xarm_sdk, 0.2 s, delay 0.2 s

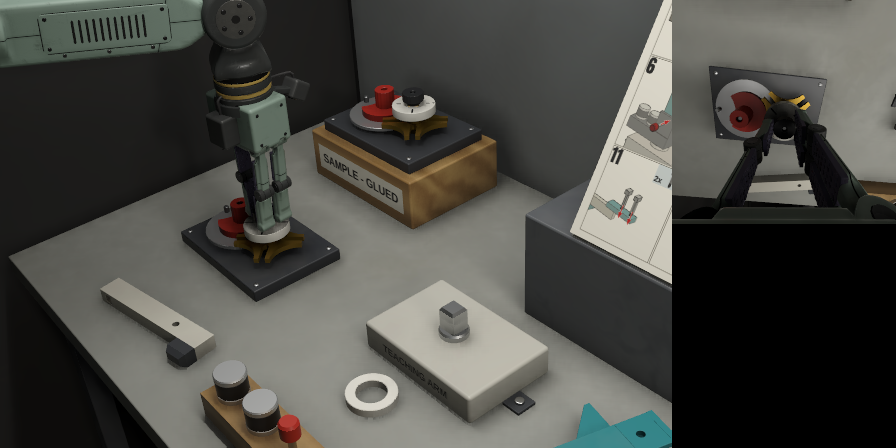R 714 69 80, -1 0 -100, -22 -98 0, 26. Base. Camera 12 -597 664, 66 52 -54, 57 -82 -10
arm.set_servo_cartesian([713.6, 69.5, 80.3, -179.8, 0.3, -12.8])
arm.set_gripper_position(183)
base.move(0.0, 0.0, 0.0)

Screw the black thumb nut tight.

arm.set_servo_cartesian([713.5, 69.2, 80.2, -179.8, 0.3, -16.3])
arm.set_gripper_position(6)
